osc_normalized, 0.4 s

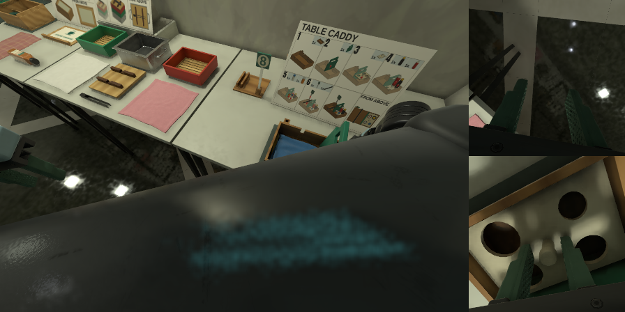R 243 -422 62, 1 0 -100, -62 79 -1, 31. L 331 327 232, 0 0 -100, -1 100 0, 43. Base. Head -15 62. Camera 126 -17 530, 45 -12 -88, -26 -97 0

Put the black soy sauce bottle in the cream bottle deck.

[-0.033, -0.075, 0.282, 0.008, 0.006, -0.074, 0.29, 0.000, 0.000, 0.000, 0.000, 0.000, 0.000, 0.21, 0.000, 0.000, 0.000, 0.000, 0.000]
